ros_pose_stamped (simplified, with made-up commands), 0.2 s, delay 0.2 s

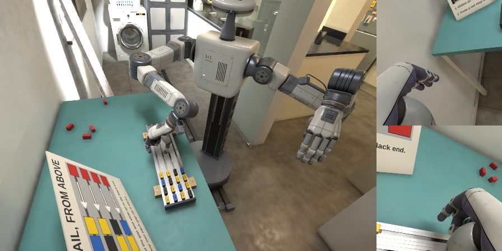R 593 2 74, 11 7 -99, 54 -84 0, 31, tips 15 15 124, 15 79 125, 6 43 74, -10 41 64, -21 40 57. L 406 464 241, 0 0 -100, -100 0 0, 96, tips 15 12 123, 21 -106 124, 4 -106 125, -13 -107 122, -28 -104 102. Base. Camera 973 348 663, -66 -37 -66, -54 84 7
right_pose: {position: {x: 0.5929, y: 0.0016, z: 0.0741}, orientation: {x: -0.958, y: -0.281, z: -0.063, w: 0.018}}
right_gripper: {position: 0.0311}
right_thumb: {thumb_x: 0.0149, thumb_y: 0.0152, thumb_z: 0.1238}
right_index: {index_x: 0.0147, index_y: 0.0795, index_z: 0.1253}
right_middle: {middle_x: 0.0061, middle_y: 0.0432, middle_z: 0.0741}
right_ring: {ring_x: -0.0096, ring_y: 0.0407, ring_z: 0.0636}
right_little: {little_x: -0.0213, little_y: 0.0396, little_z: 0.0574}
left_pose: {position: {x: 0.4061, y: 0.4636, z: 0.2405}, orientation: {x: -0.707, y: 0.707, z: 0.000, w: 0.000}}
left_gripper: {position: 0.0960}
left_thumb: {thumb_x: 0.0150, thumb_y: 0.0120, thumb_z: 0.1231}
left_index: {index_x: 0.0211, index_y: -0.1057, index_z: 0.1242}
left_middle: {middle_x: 0.0040, middle_y: -0.1062, middle_z: 0.1253}
left_ring: {ring_x: -0.0125, ring_y: -0.1069, ring_z: 0.1215}
left_little: {little_x: -0.0281, little_y: -0.1044, little_z: 0.1022}
base: {forward: 0.0000, left: 0.0000, turn_left: 0.000}

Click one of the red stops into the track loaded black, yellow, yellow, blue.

right_pose: {position: {x: 0.5907, y: -0.1268, z: 0.0748}, orientation: {x: -0.983, y: -0.136, z: -0.124, w: 0.015}}
right_gripper: {position: 0.0310}
right_thumb: {thumb_x: 0.0149, thumb_y: 0.0153, thumb_z: 0.1239}
right_index: {index_x: 0.0147, index_y: 0.0789, index_z: 0.1253}
right_middle: {middle_x: 0.0057, middle_y: 0.0432, middle_z: 0.0746}
right_ring: {ring_x: -0.0096, ring_y: 0.0407, ring_z: 0.0656}
right_little: {little_x: -0.0216, little_y: 0.0397, little_z: 0.0590}
left_pose: {position: {x: 0.4063, y: 0.4639, z: 0.2406}, orientation: {x: -0.707, y: 0.707, z: 0.000, w: 0.000}}
base: {forward: 0.0002, left: 0.0001, turn_left: 0.000}
